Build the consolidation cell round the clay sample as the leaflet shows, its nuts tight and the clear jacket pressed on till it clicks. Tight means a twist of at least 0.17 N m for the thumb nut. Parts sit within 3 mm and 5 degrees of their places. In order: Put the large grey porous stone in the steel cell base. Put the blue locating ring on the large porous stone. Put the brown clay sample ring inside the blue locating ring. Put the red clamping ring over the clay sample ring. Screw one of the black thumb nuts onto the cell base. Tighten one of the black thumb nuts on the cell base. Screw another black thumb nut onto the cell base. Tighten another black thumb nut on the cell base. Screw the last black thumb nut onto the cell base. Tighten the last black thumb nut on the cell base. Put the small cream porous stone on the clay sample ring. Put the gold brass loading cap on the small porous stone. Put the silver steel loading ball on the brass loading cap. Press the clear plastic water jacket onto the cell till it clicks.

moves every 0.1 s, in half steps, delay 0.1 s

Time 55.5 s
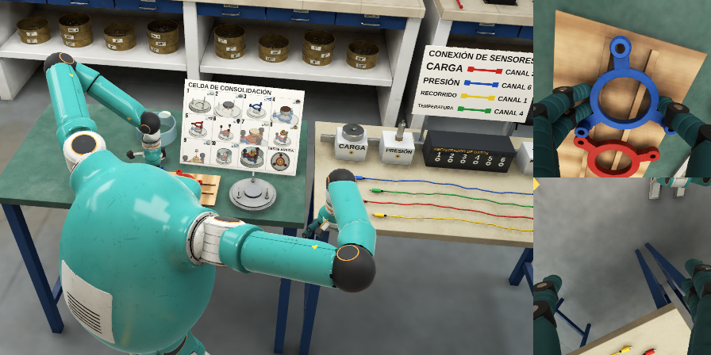C541 R557771492500600500418500558126t500425646i512574647m488574647e553703419 L420805592500600498487502599067t500544645i512461647m488461647e359703598

Lt500488499i500511499m500509499
Li500512499m500510499
hold
Lm500509499
L500494500
L500488500
L500484500
L500486500
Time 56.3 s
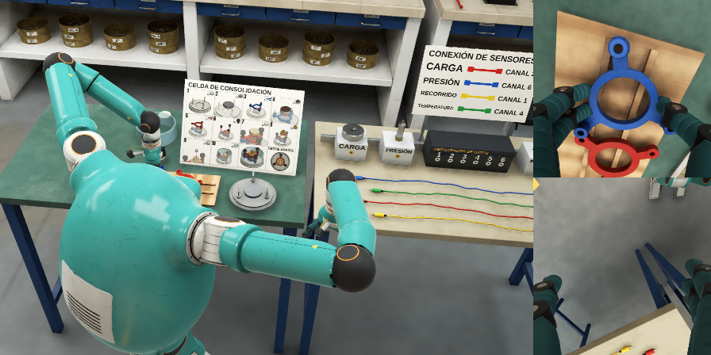C541 R557771492500600500418500558126t500425646i512574647m488574647e553703419 L420804592501600498487502599065t500543645i512461647m488462646e358703597

L500486500
L500486500
L501486502
L503484501
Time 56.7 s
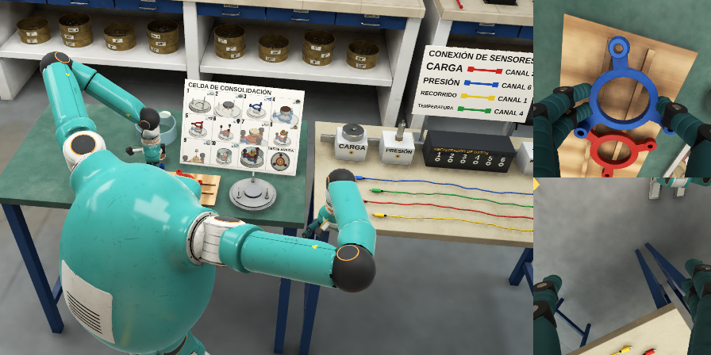C541 R557771492500600500418500558126t500425646i512574647m488574647e553703419 L420801592501600498487502599065t500543645i512461647m488462646e357702596

L512478499
L524470496
L529466497
L529466500
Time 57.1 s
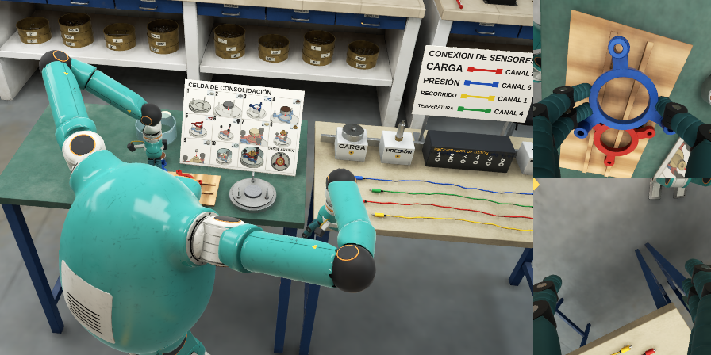C541 R556771492500600500419500558126t500425646i512574647m488574647e553703419 L423796592501600498487502599065t500543645i512461647m488462646e358700596

L530464498
L534466496
L544478494500496500500
L555490491498494501500
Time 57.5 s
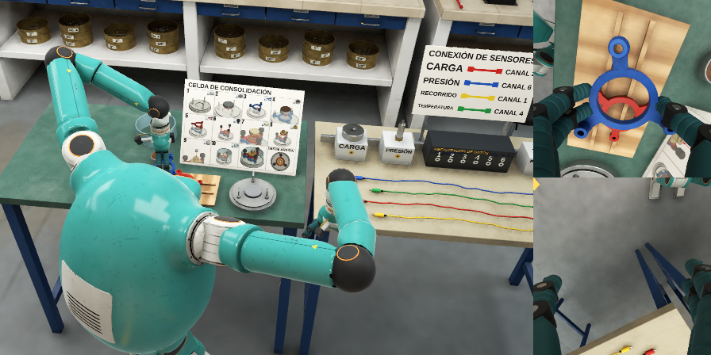C541 R556771492500600500418500558126t500425646i512574647m488574647e553703419 L430788591501600498487502599065t500543645i512461647m488462646e362697597

L562496491500494500500e569486516
L563498493500492500500
L563496493500492500500
L562498491500492500500
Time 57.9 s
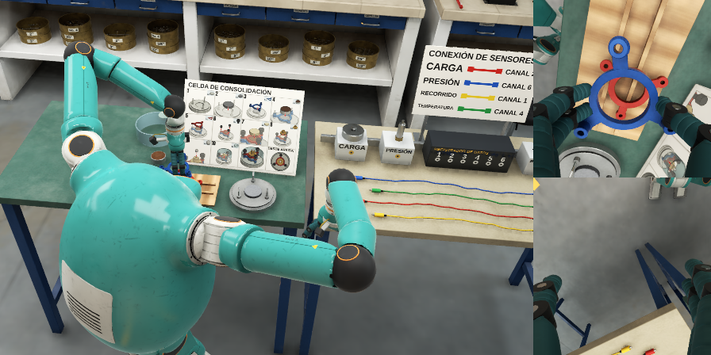C541 R557771492500600500418500558126t500425646i512574647m488574647e553703419 L443787590500600498482502598065t500543645i512461647m488462646e377695600

L562498491502494499500
L563496493499494498500
L563494493499492498500
L562496491500492500500
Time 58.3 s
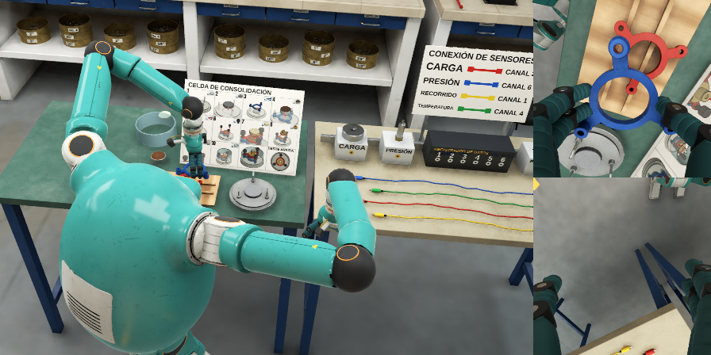C541 R557771492500600500418500558126t500425646i512574647m488574647e553703419 L456786588500600498477502597065t500543645i512461647m488462646e391694602

L562494491502494499500
L560494492502494499500e559496491
L560496492500492500500
L560496492500492500500
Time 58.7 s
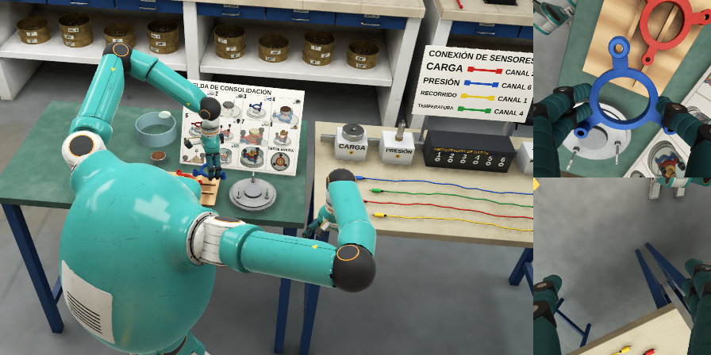C541 R557771492500600500419500558126t500425646i512574647m488574647e553703419 L470785586500600498471502596065t500543645i512461647m488462646e404694601

L560496492499492498500
L560496492499492498500
L560496492502494499500
L562496491502494499500
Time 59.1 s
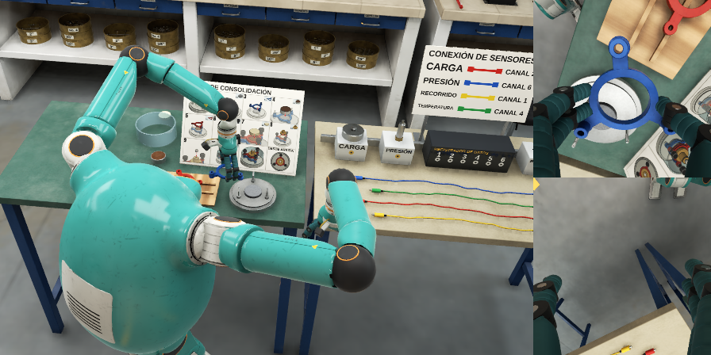C541 R556771492500600500418500558126t500425646i512574647m488574647e553703419 L483784584500600498465502594065t500543645i512461647m488462646e416696598

L562496491500492500500
L559500494500494500500
L545506495
L529514497
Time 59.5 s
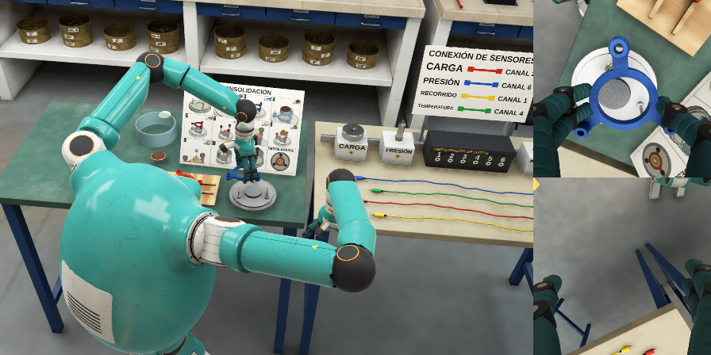C541 R557771492500600500419500558126t500425646i512574647m488574647e553703419 L497784583500600498461502592065t500543645i512461647m488462646e428699594

L522516500
L519514499500498500500
L512508499
hold
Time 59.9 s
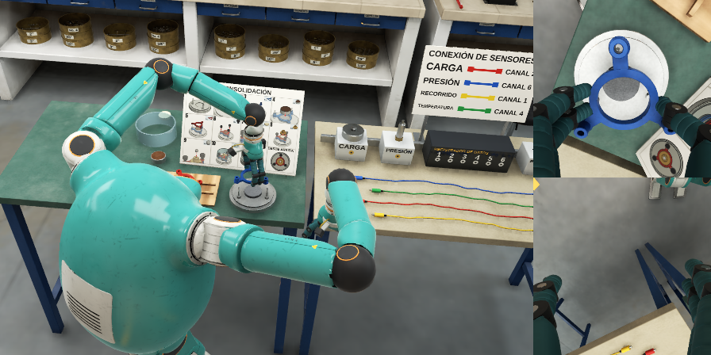C541 R556771492500600500418500558126t500425646i512574647m488574647e553703419 L502787582500600498460502592064t500543645i512461647m488462646e433702593

L500500500
hold
hold
L502504499
L503510501
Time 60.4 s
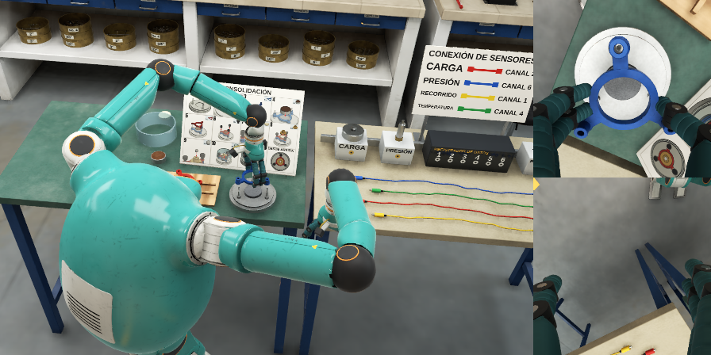C541 R557771492500600500418500558126t500425646i512574647m488574647e553703419 L503787582500600498460502592064t500543645i512461647m488462646e433702592

L503512501
L500512500
L500512500500502500500
L502512499
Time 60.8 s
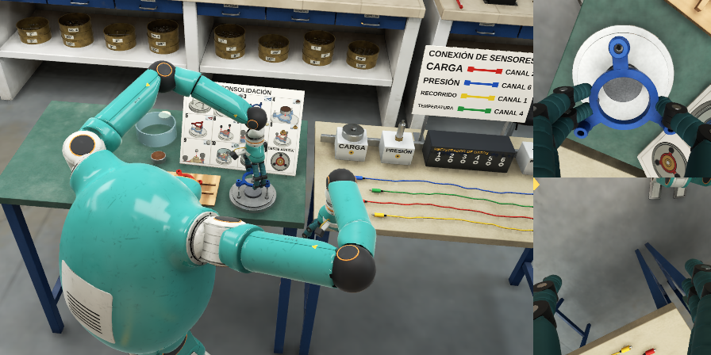C541 R557771492500600500418500558126t500425646i512574647m488574647e553703419 L503790582500600498460502592064t500543645i512461647m488462646e434704592

hold
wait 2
L502500499
hold
hold
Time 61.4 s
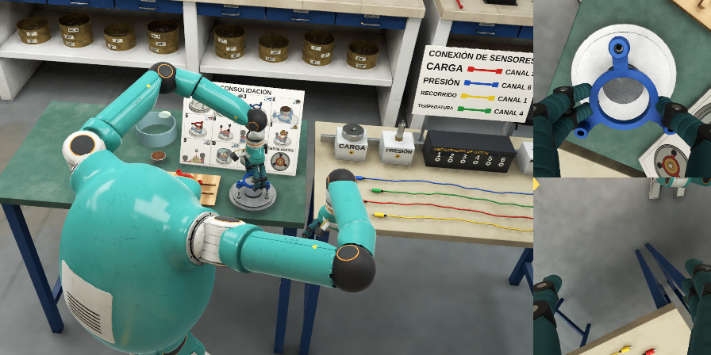C541 R556771492500600500418500558126t500425646i512574647m488574647e553703419 L504791582500600498461502592064t500543645i512461647m488462646e435705592

L500500500
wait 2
L500502500
L500506500
L500508500
L500508500
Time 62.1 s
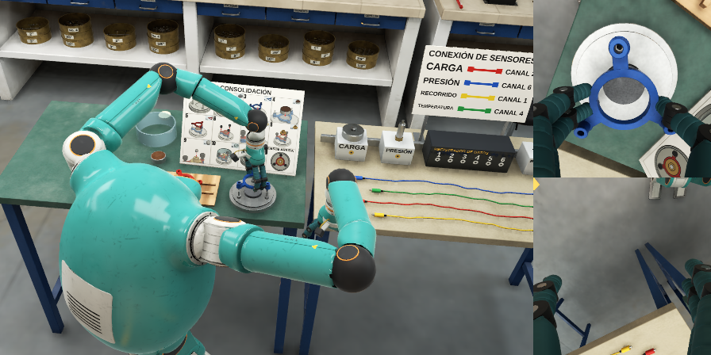C541 R557771492500600500418500558126t500425646i512574647m488574647e553703419 L504792582500600498461502592064t500543645i512461647m488462646e435705592

L498510501
L500510500
L500508500
L500508500
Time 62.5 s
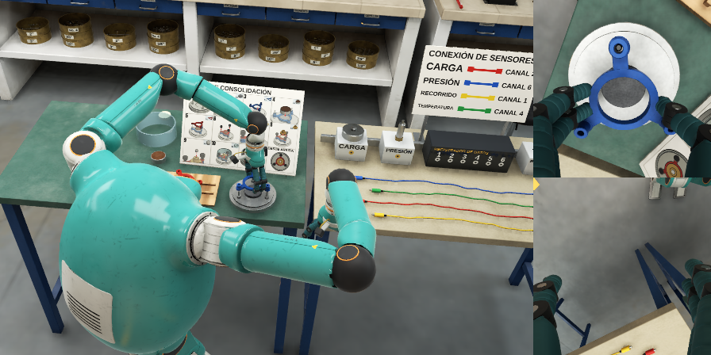C541 R557771492500600500418500558126t500425646i512574647m488574647e553703419 L504794582500600498461502592064t500543645i512461647m488462646e435706593

L500510500
L502510499
L502508499
L500508500
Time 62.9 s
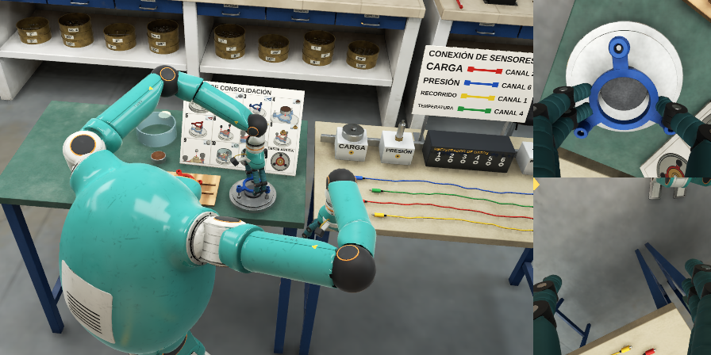C541 R557771492500600500418500558126t500425646i512574647m488574647e553703419 L504796582500600498461502592064t500543645i512461647m488462646e436708593

L500508500
L499508498
L499508498
L500510500
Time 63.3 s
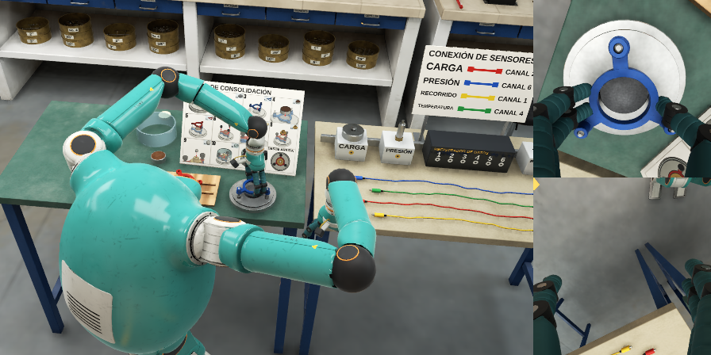C541 R557771492500600500418500558126t500425646i512574647m488574647e553703419 L504798582500600498461502592064t500543645i512461647m488462646e436709593

L500510500
L500510500
L500510500
L500510500
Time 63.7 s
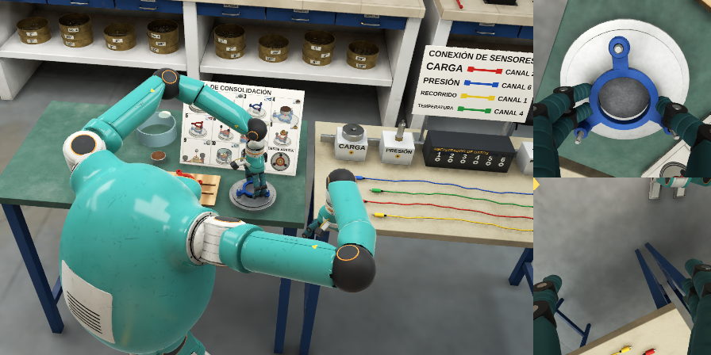C541 R557771492500600500418500558126t500425646i512574647m488574647e553703419 L504800582500600498461502592064t500543645i512461647m488462646e437710593

L500508500
L500508500
L500500500
L500498500
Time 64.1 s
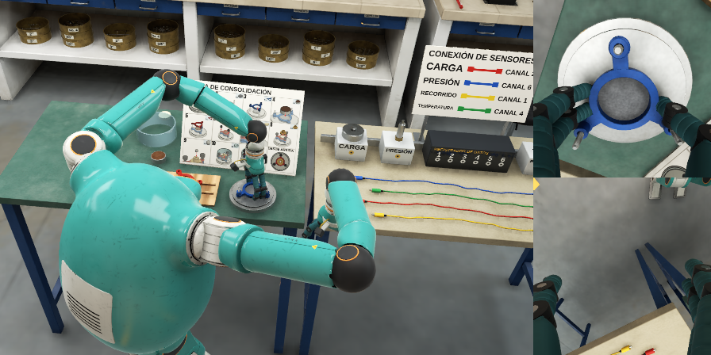C541 R556771492500600500418500558126t500425646i512574647m488574647e553703419 L504802582500600498461502592064t500543645i512461647m488462646e437711593

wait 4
Lt500493500i500506499m500504500
Lt500499500i500501500m500501500
Lt500501500i500499500m500499500
Lt500503500i500497500m500497500
Lt500504500i500496500m500496500
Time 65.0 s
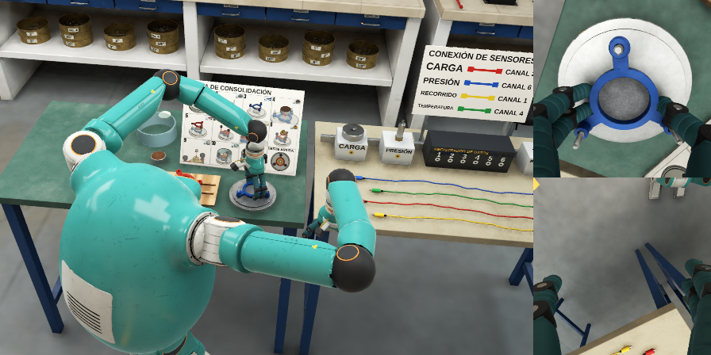C541 R557771492500600500418500558126t500425646i512574647m488574647e553703419 L504801582500600498461502592068t500546645i512460647m488461646e437711593

Lt500504500i500493500m500493500
Lt500502500i500495500
Lt500499500
Lt500499500
hold
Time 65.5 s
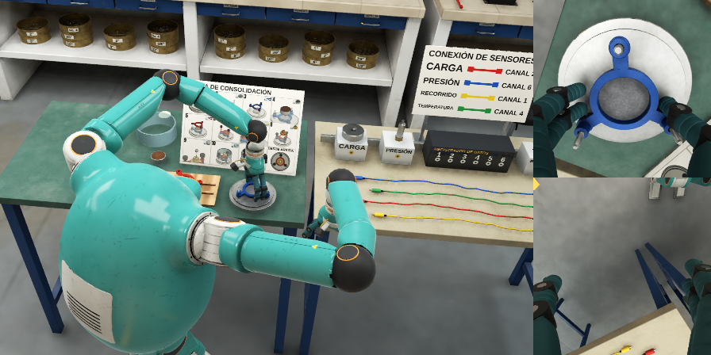C541 R557771492500600500418500558126t500425646i512574647m488574647e553703419 L504801582500600498461502592077t500548645i512454647m488454647e437711593

hold
L500484500
L501466502
L500456500
L499458498500498500500
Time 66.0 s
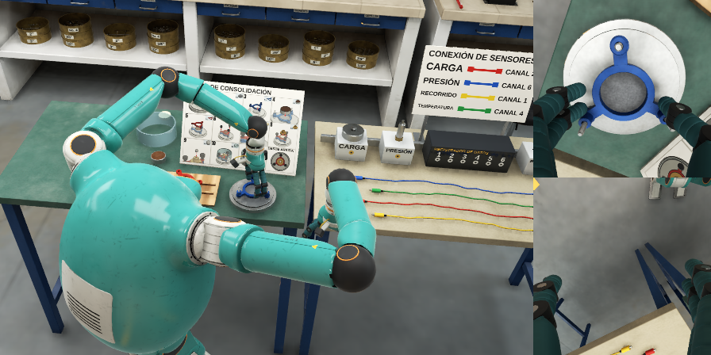C541 R557771492500600500418500558126t500425646i512574647m488574647e553703419 L504797582500600498461502592076t500548645i512454647m488454646e436709593

L499458498
L494460502500502500500
L470472509500510500500
L442488518500518500500
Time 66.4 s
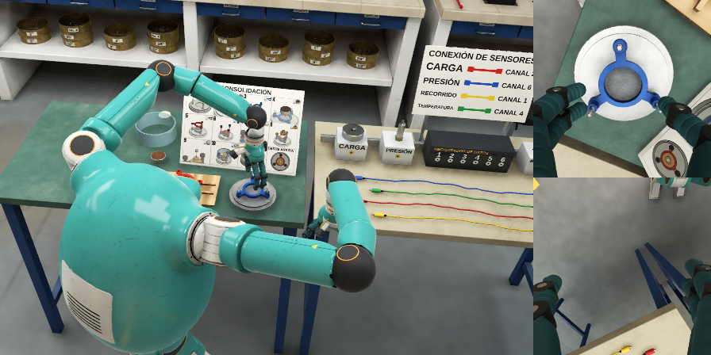C541 R557771492500600500419500558126t500425646i512574647m488574647e553703419 L503788582501600498462502592077t500548645i512454647m488454646e434703593

L428494523500522500500
L427494521500522500500
L427496521498522501500
L428496523498522501500
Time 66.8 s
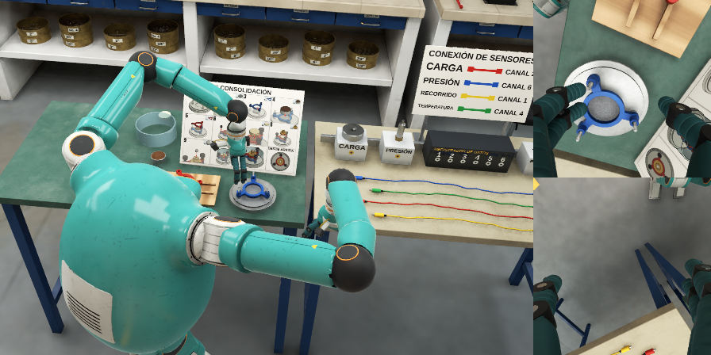C541 R556771493500600500418500558126t500425646i512574647m488574647e553703419 L487786587501600498477502597077t500548645i512454647m488454646e420700598

L428496523500522500500
L427494521500522500500
L425494522500522500500
L425496522501522502500
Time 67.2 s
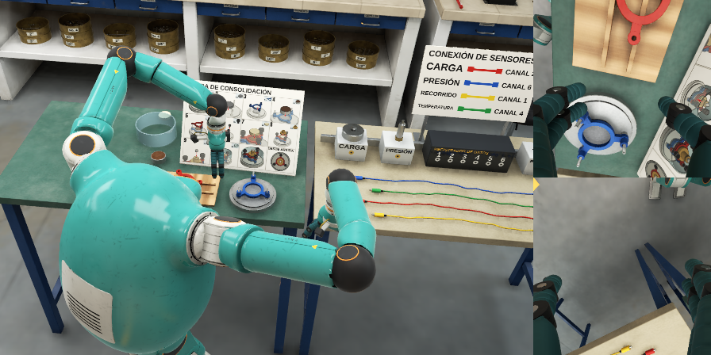C541 R557771492500600500418500558126t500425646i512574647m488574647e553703419 L471785591501600498494502600077t500548645i512454647m488454646e404698602

L428498523499522503500e432492501
L431496523498522501500
L429494524500522500500
L427496524500522500500
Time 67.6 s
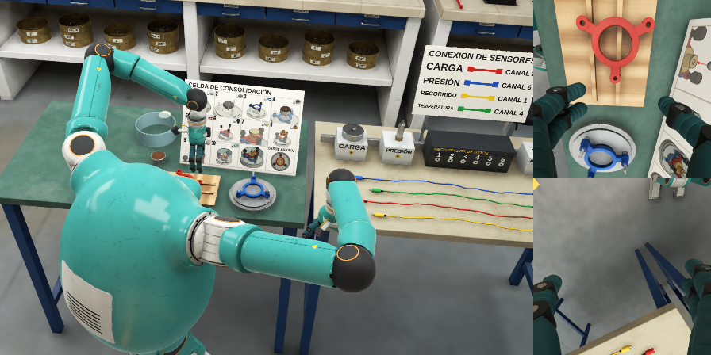C541 R557771492500600500418500558126t500425646i512574647m488574647e553703419 L456784597501600498511502599077t500548645i512454647m488454646e388697603

L427494524500522500500
L427494524501522502500
L425494522501522502500
L429496524500520500500
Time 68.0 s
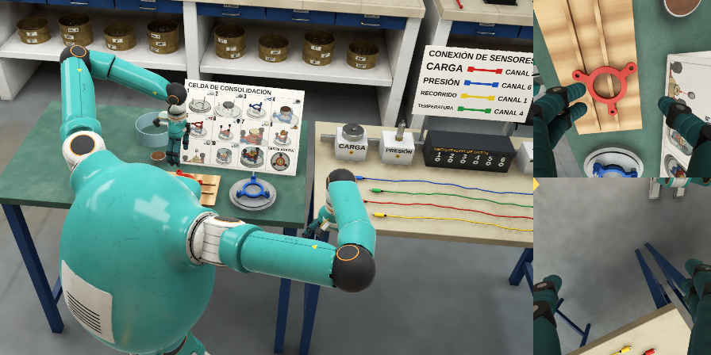C541 R556771492500600500418500558126t500425646i512574647m488574647e553703419 L439783602500600498527502596077t500548645i512454647m488454646e371698600

L444508531500518500500
L464518539498516501500
L473522543498514501500
L475522544501514502500e492506498
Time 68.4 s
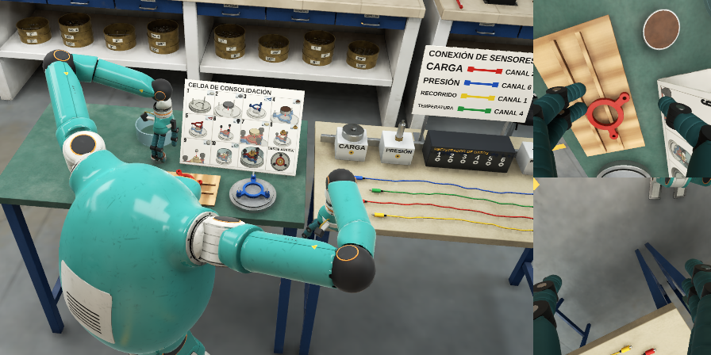C541 R556771492500600500419500558126t500425646i512574647m488574647e553703419 L428785609500600497540502592077t500548645i512454647m488454646e360701597

L473524543503514501500
L473522543502512499500
L472524544500512500500
L472524544500514500500
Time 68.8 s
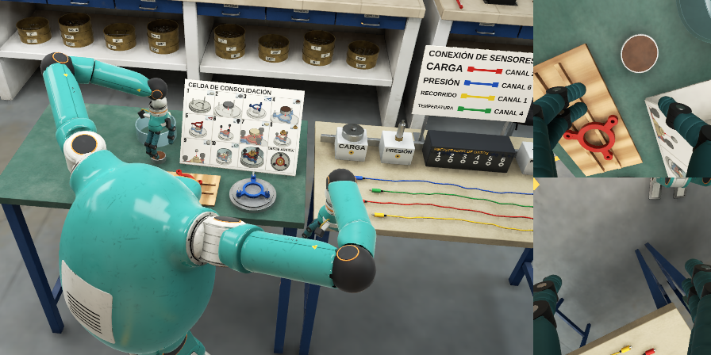C541 R556771492500600500418500558126t500425646i512574647m488574647e553703419 L423790619500600498549502587077t500548645i512454647m488454646e357703597

L472524544500514500500
L472520541501512502500
L482512527501508502500
hold
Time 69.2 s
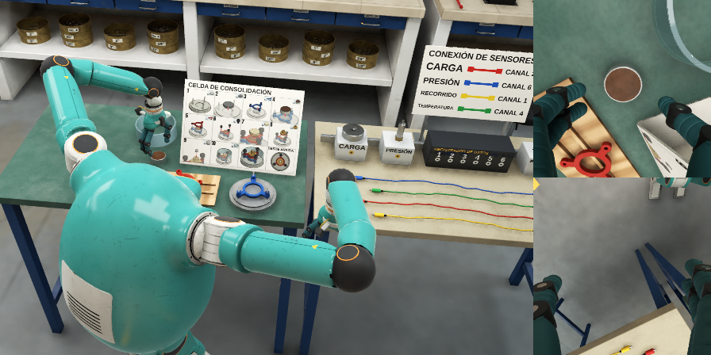C541 R556771492500600500418500558126t500425646i512574647m488574647e553703419 L416795628499600498557502582077t500548645i512454647m488454646e356706597

hold
hold
hold
L501510497t500496500i500503500m500503500
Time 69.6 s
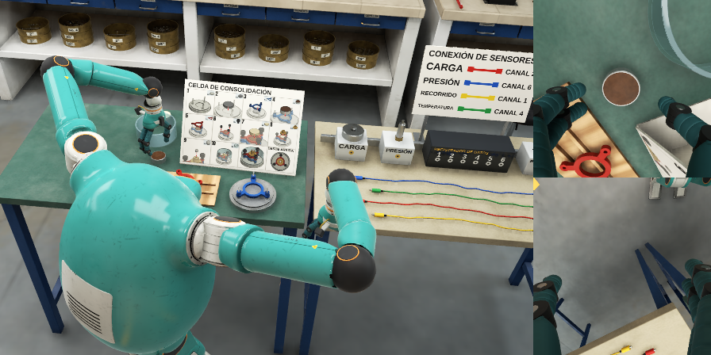C541 R557771492500600500419500558126t500425646i512574647m488574647e553703419 L416795628499600498558502582077t500548645i512454647m488454646e356706597

L502520496
L501524494t500497500
L501524494t500496500i500503500m500503500
L503524493t500499500i500501500m500501500
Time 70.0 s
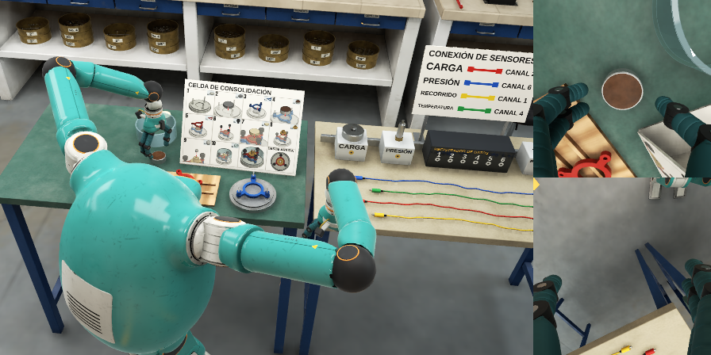C541 R557771492500600500418500558126t500425646i512574647m488574647e553703419 L417799627499600498558502582071t500544645i512457647m488457646e357707598

L503524493e508502504
L501520497t500501500
L500514500
L500514500
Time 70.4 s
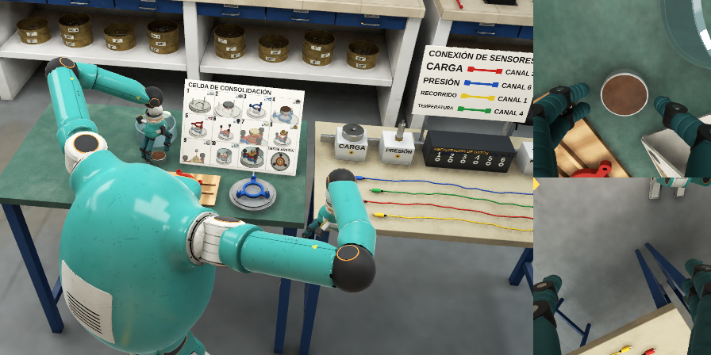C541 R557771492500600500418500558126t500425646i512574647m488574647e553703419 L417804626499600498558502582069t500543645i512458647m488457646e359708599

L500512500
L500508500
hold
hold
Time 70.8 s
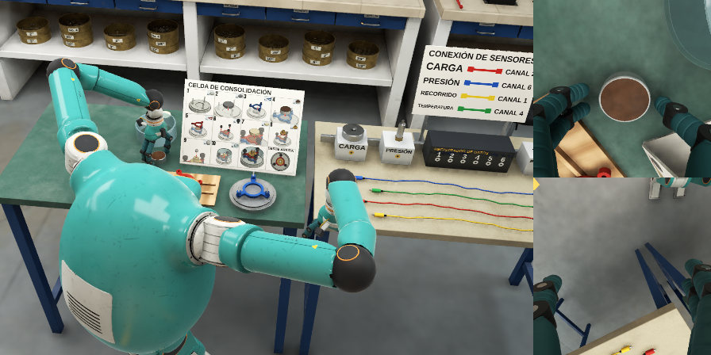C541 R557771492500600500418500558126t500425646i512574647m488574647e553703419 L417806626499600498558502582069t500544645i512458647m488457646e359709600

hold
L499500503
L498502504
hold
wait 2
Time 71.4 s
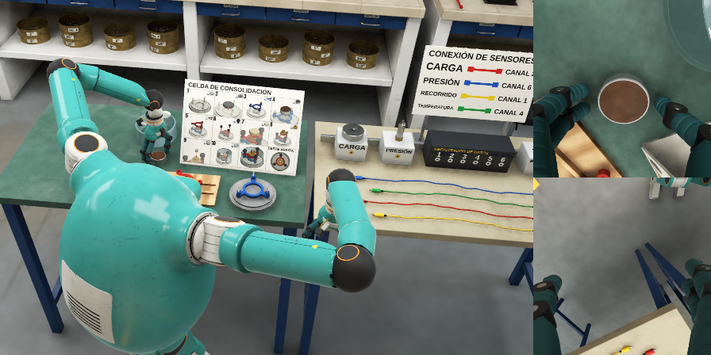C541 R557771492500600500418500558126t500425646i512574647m488574647e553703419 L417806627499600498558502582069t500544645i512458647m488457646e359709600

Lt500495500i500505500m500505500
hold
Lt500495500i500505500m500505500
Lt500495500i500505500m500505500
Lt500495500i500505500m500505500
Lt500495500i500505500m500505500
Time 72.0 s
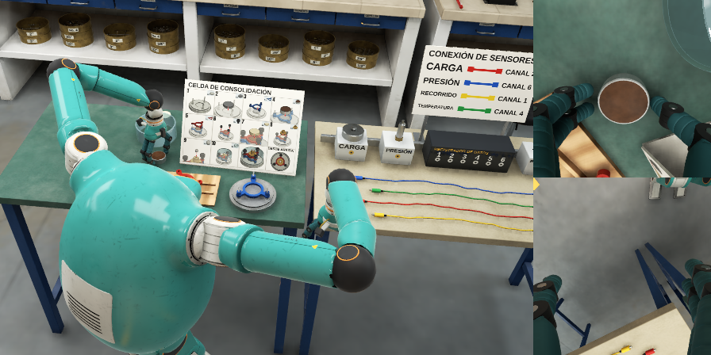C541 R557771492500600500418500558126t500425646i512574647m488574647e553703419 L417806627499600498558502582059t500538645i512463647m488462647e359709600

Lt500495500i500505500m500505500
Lt500501500i500505500m500505500
Li500505500m500505500
Li500500499m500501500
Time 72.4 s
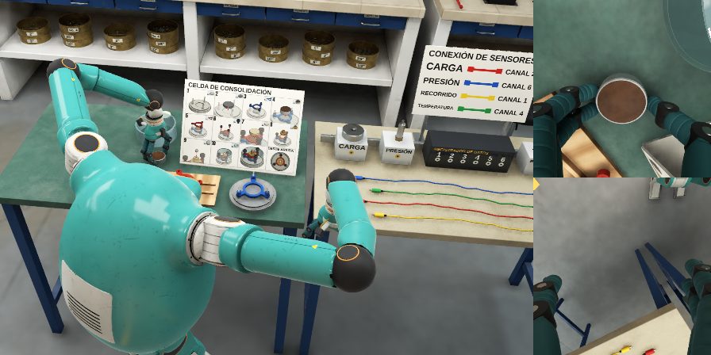C541 R557771492500600500418500558126t500425646i512574647m488574647e553703419 L417806627499600498558502582050t500534646i512467647m488468647e359709600

Lt500493499i500501499m500502499
Lt500488498i500503499m500504499
Lt500486498i500508499m500507499
Lt500489498i500509499m500509499
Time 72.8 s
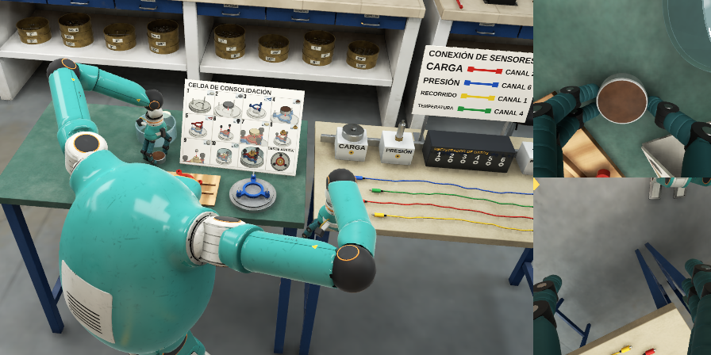C541 R557771492500600500418500558126t500425646i512574647m488574647e553703419 L417806627499600498558502582047t500533645i512468646m488469646e359709600

Li500511498m500510498
hold
Lt500489498i500510498
L501496502
L501490502
L500484500
L500482500
L500482500
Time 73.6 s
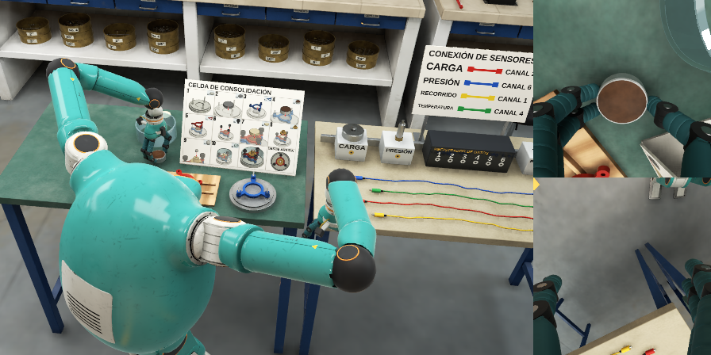C541 R557771493500600500418500558126t500425646i512574647m488574647e553703419 L417805627499600498558502582046t500533645i512469646m488470646e359709599

L500484500
L499488498
hold
L500498500
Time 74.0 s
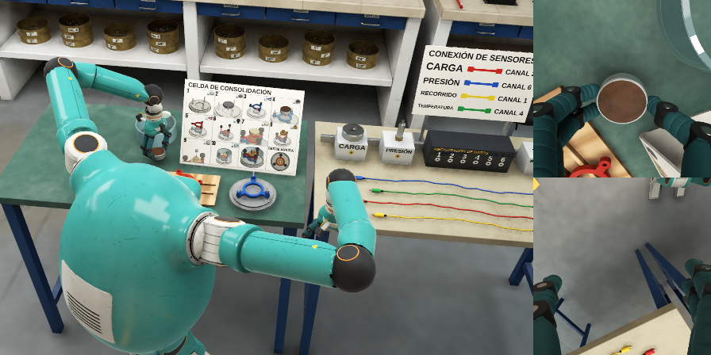C541 R557771492500600500419500558126t500425646i512574647m488574647e553703419 L417801627499600498558502582046t500533645i512469646m488470646e358708599

hold
hold
L510484483500498500500
L518468466
L519460458502496499500
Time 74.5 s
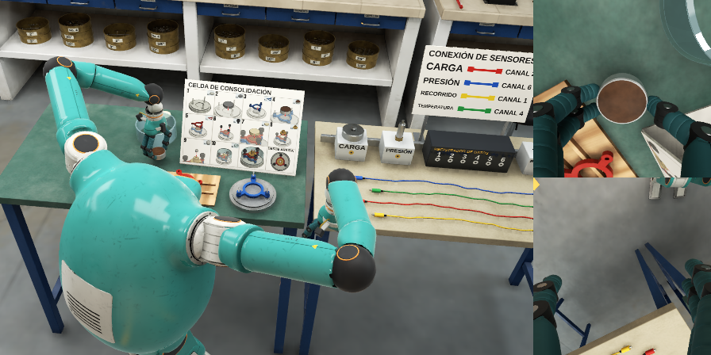C541 R556771493500600500418500558126t500425646i512574647m488574647e553703419 L418799624499600498557502582046t500533645i512469646m488470646e358707598

L517462457500496500500
L518462459
L518462459498496501500
L519464460e501480494
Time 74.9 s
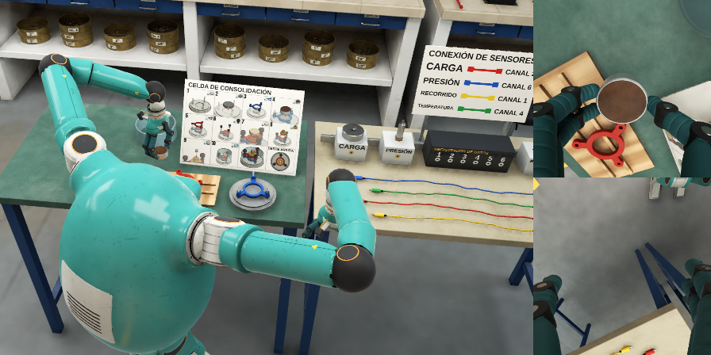C541 R556771492500600500418500558126t500425646i512574647m488574647e553703419 L422790615499600498555502583046t500533645i512469646m488470646e356704597

L522470461499496498500
L539480468499496498500
L559492476500496500500
L570498478498496501500
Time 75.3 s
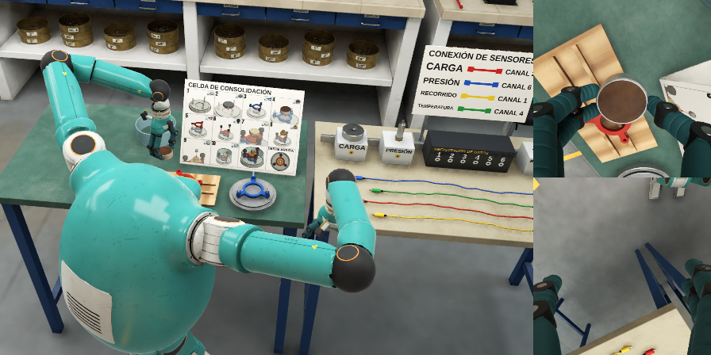C541 R556771492500600500418500558126t500425646i512574647m488574647e553703419 L429785607500600498552502585046t500533645i512469646m488470646e358701596

L572500477498496501500
L571498476500496500500e570490517
L567498473502496499500
L566498476502494499500
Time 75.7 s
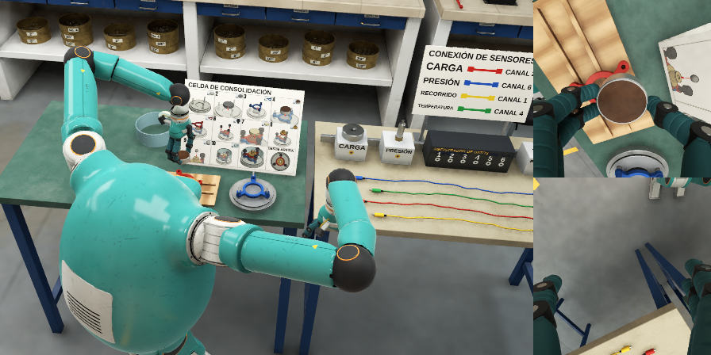C541 R557771493500600500418500558126t500425646i512574647m488574647e553703419 L444785602499600498550502587046t500533645i512469646m488470646e373699602

L569500477
L569498477499496498500
L569498477499494498500
L567498478e569496498
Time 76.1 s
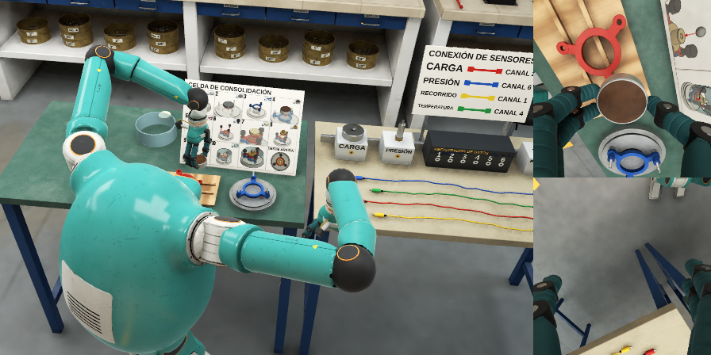C541 R557771493500600500418500558126t500425646i512574647m488574647e553703419 L459785597500600498546502589046t500533645i512469646m488470646e388699604

L567500478500496500500
L567500478500496500500
L567498478500496500500
L566498476500496500500
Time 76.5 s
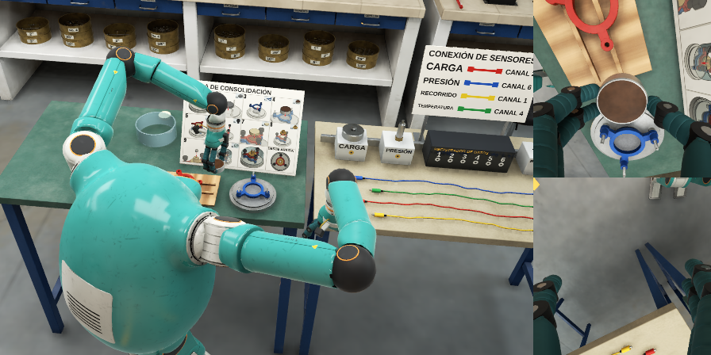C541 R557771492500600500419500558126t500425646i512574647m488574647e553703419 L474785592499600498544502590046t500533645i512469646m488470646e403699603

L566498476502494499500
L569498477501494497500
L569496477499496498500
L569498477500496500500
